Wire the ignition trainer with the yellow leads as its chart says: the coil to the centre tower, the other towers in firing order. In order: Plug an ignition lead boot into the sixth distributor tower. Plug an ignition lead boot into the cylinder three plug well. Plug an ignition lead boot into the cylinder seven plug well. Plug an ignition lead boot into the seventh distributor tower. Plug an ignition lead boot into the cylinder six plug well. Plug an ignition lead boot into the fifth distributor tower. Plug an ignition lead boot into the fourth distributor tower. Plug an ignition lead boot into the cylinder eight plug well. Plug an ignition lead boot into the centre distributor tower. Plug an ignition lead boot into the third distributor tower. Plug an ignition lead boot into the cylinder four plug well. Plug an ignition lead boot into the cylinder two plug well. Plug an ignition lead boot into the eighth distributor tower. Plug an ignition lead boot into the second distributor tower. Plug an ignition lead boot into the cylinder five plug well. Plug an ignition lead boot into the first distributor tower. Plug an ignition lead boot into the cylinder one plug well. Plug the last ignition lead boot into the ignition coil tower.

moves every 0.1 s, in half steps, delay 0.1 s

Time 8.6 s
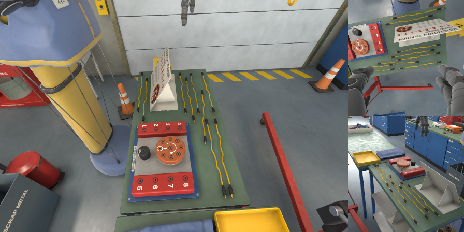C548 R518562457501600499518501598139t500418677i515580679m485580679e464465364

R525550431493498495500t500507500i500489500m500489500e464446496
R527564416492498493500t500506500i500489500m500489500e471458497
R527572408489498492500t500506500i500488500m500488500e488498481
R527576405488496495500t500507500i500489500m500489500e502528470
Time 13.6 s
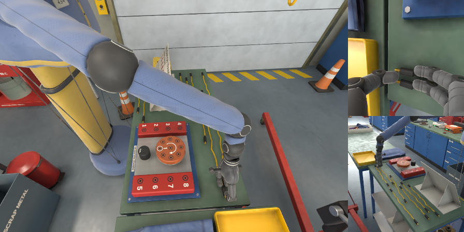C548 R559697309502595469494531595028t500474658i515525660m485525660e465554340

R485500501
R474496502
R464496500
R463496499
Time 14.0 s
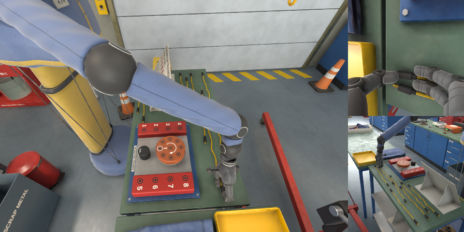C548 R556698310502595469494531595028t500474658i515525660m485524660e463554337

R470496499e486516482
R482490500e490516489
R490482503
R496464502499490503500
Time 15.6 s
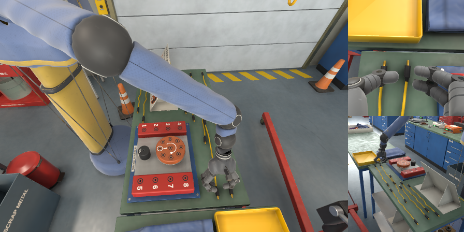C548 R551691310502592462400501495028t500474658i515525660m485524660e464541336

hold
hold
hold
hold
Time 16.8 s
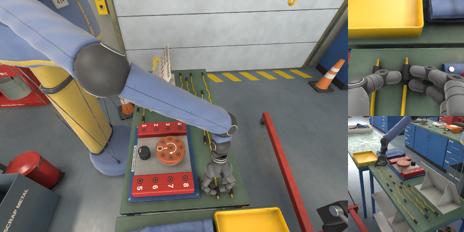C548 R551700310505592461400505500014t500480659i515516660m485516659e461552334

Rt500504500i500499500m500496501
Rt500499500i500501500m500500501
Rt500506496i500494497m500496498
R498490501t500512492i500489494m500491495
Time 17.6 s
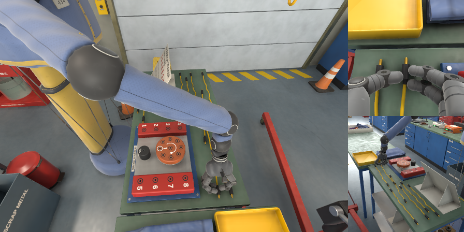C548 R551695311507593464400508502008t500483659i515514660m485513659e456550328

R484432531537512472500t500516490i500486492m500488493
R485434532541512470500t500518488i500484491m500486492
R483432540543512469500
R476428550544512468500
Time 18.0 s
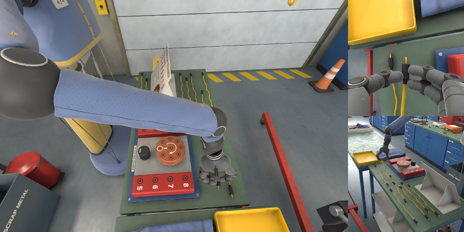C548 R549679316525596486405527515008t500483659i515513661m485513660e435542307

R472422555547512469500
R463416559549510468500
R452408565552508466500e362506443
R440408567552508466500
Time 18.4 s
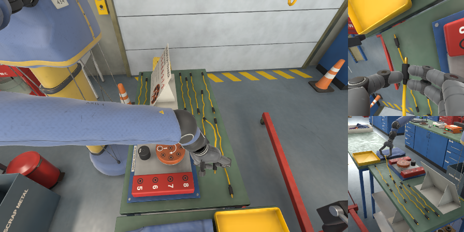C548 R543663328546588513415540535008t500483659i515513661m485513660e407542291

R431406567554510465500
R418428560557518466500
R408454549560530469500
R407492537560540476500t500520487i500483490m500485491
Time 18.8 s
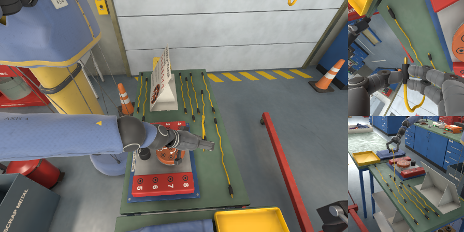C548 R529644342568564535430541559007t500483659i515513661m485513660e375543281

R416532521556546487500t500513493i500492497m500487493
R424564510553550493500t500509496m500492497e465534502
R438578503545548499500t500509496i500492498e494538505
R453582500535540502500t500510495i500491497m500491497
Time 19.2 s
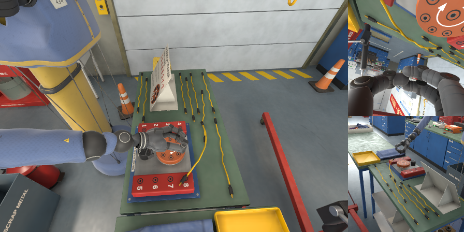C548 R511648346585543530461516590000t500494654i515503655m485504656e358548280

R475574504521526502500t500511494i500490496m500491496
R492558506510514502500t500512493m500490495
R500534504m500490494
R503516505t500511494i500492496m500491495
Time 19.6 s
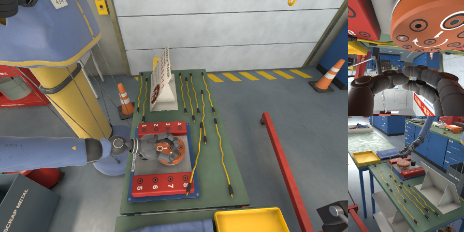C548 R506664345590540519480498598000t500494655i515502657m485503657e361557282

Rt500510494m500492495
R499500503500500500500t500509495i500493497m500492496
Rt500508495i500494497m500493496
Rm500494496
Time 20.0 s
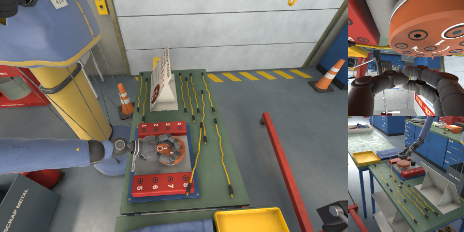C548 R506667346590540518481498598000t500494656i515503657m485503658e363559282

Rt500507496i500495498m500495497
Rm500494497
hold
Rt500506496i500496498m500495497
Rt500506497m500496497
hold
Rm500495497
Ri500496498m500495497
hold
Rm500496497
hold
hold
Rm500495497
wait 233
Rt500502498i500499499m500499498
Rt500492500i500509501m500509500
Rt500483503i500518502m500517501
Rt500481502i500518502m500518501
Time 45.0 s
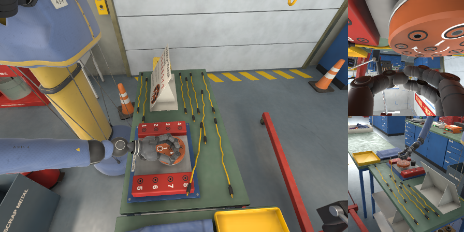C548 R507667346590540518481498598000t500491656i515507658m485508658e363559282

Rt500487502i500514501m500514501
Ri500507501m500507501
Rt500498500
hold
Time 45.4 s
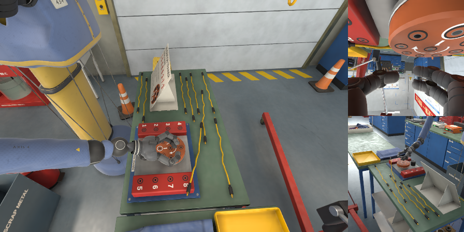C548 R507667346590540518481498598026t500475659i515524660m485524660e363559282

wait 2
R495490503
R491484500
R488466495497498504500
R486446487493494508500
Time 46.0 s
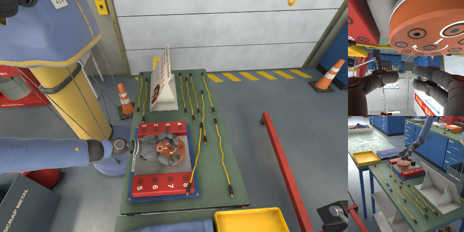C548 R506665346590540518481498598027t500474659i515524660m485524660e361558282

R497446477483488515500
R511454465475480526500
R519464459472474533500
R523476457470472538500
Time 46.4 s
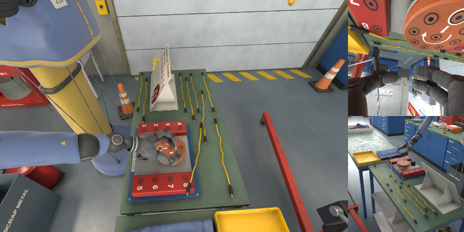C548 R505656340583552520472507596027t500474659i515524660m485524660e355548280

R521490462472470541500e556474500
R525496465471468544500
R529502465469464550500
R530506467469464554500
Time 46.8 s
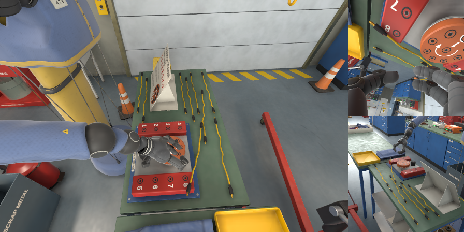C548 R510655332560577523448515584027t500474659i515524660m485524660e364542280

R528510472468468552500
R527512477468472548500e662494545
R525514478469474545500
R522514477468476543500
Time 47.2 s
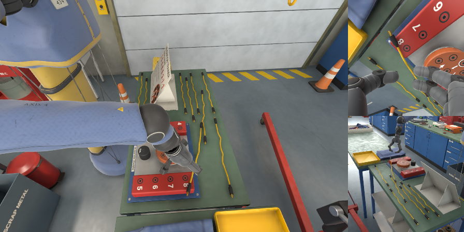C548 R515658324524596514425509566027t500474659i515524660m485524660e395540286

R519518477465476541500
R520522478462476540500
R517524480463476537500
R512526485464474534500
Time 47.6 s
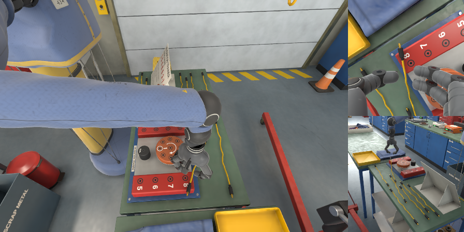C548 R519664317494600493413498550027t500474659i515524660m485524660e426538300

R506530486463474533500e622516601
R503532489467476528500e610512601
R500534491473482523500e590512591
R495530491483488515500e565510570
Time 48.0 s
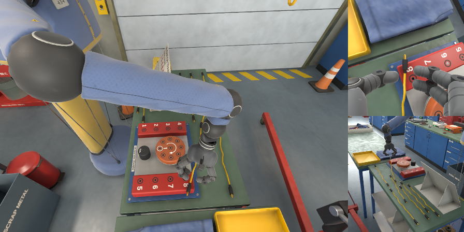C548 R520671313475591467407487534027t500474659i515524660m485524660e450539319

R495520494490494507500e538508543
R495510498e518508522
Re512506514
hold
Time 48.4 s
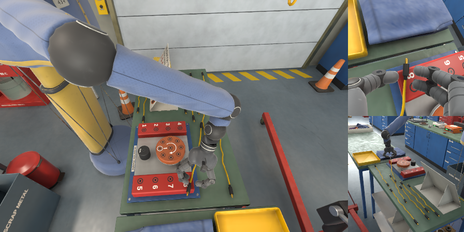C548 R520676311471586459406483531027t500474659i515524660m485524660e458539328

hold
hold
R496506502
R495516498
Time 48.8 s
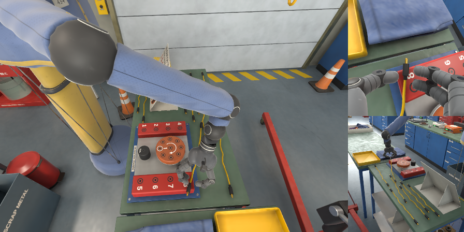C548 R520676311471586458406483531027t500474659i515524660m485524660e458539328

R492524497
R491528496
R491526496
R493520499
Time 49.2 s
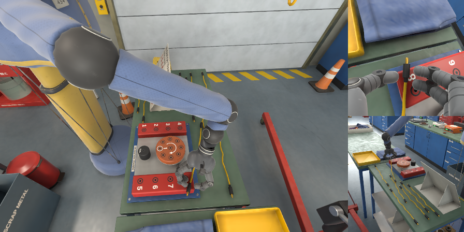C548 R518682309471586458406483531027t500474659i515524660m485524660e458543329

hold
R497500504
hold
hold
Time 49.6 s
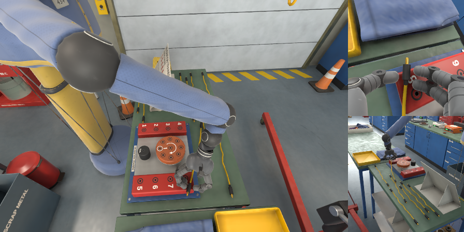C548 R518684309471586458406483531027t500474658i515524660m485524660e458544329

Rt500506501i500495500m500496501
hold
Rt500506500i500495499
Ri500495500m500495500
R499496503t500503500i500495500m500495500
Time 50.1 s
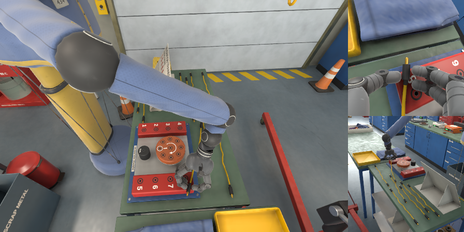C548 R517684309471586459406483530019t500480659i515520660m485522660e458544329

R499488503t500502500i500495500
R501466502503502496500t500503500i500495500m500495500
R504436503508504489500t500503500i500495500m500495500
R505418506515506481500t500504500i500495500m500495500e447434442
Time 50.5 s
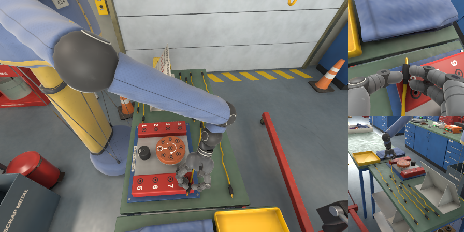C548 R518682309471587460406483531011t500483659i515514660m485518660e457542327

R509416513523508470500t500504500i500495500m500495500e421434421
R511418517529510465500t500504500i500495500m500495500e399450408
R508426525535510464500t500504499m500495500e387468412
R508432537537508463500t500504500m500495501
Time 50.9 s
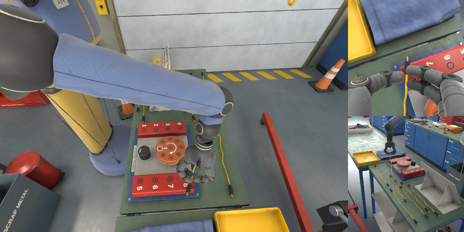C548 R521665312489596475406498534001t500487659i515508660m485512660e439528310

R506434542539506462500t500501499i500499499m500499500
R502436548538504460500t500507495i500493496m500494496
R495438556540504459500t500514491i500488493m500489493
R489440562540504459500t500516489i500487492m500487492
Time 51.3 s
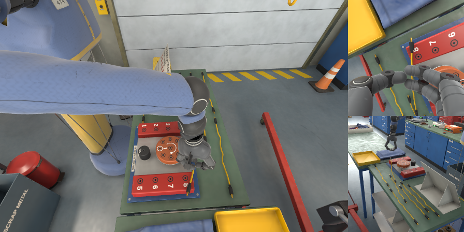C548 R523651321516599501410514541000t500491658i515506659m485508659e412525292

R483448563540506455500
R477458564542510451500t500510494i500492495m500492496e351536460
R473468561542512451500t500509495m500493497
R470488551542520456500
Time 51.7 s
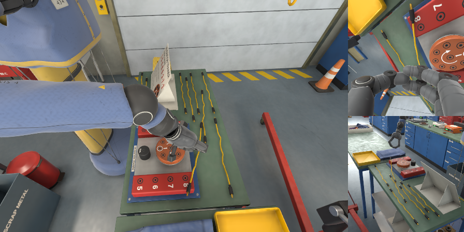C548 R521639335547585525419529552000t500495655i515503658m485504657e382531282

R466514540542530463500t500508495i500494496m500494497
R466530534543536466500t500507496i500495497m500495497
R462548522545540474500
R456566511546544481500i500494497
